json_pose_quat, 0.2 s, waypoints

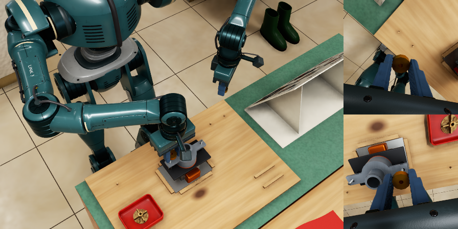R 522 -57 171, 0 0 -100, -1 -100 0, 26. L 414 211 167, 0 0 -100, 52 -85 0, 27. Base. Camera 959 -367 1103, -48 34 -81, 57 82 0
{"right": {"position": [0.522, -0.057, 0.171], "rotation": [0.000, 1.000, -0.004, -0.002], "gripper": 0.026}, "left": {"position": [0.414, 0.211, 0.167], "rotation": [0.002, 0.962, 0.273, 0.000], "gripper": 0.027}, "base": [0.000, 0.000, 0.000]}

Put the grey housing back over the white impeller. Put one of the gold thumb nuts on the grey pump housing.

{"right": {"position": [0.521, -0.057, 0.168], "gripper": 0.016}, "left": {"position": [0.414, 0.210, 0.167], "gripper": 0.017}}
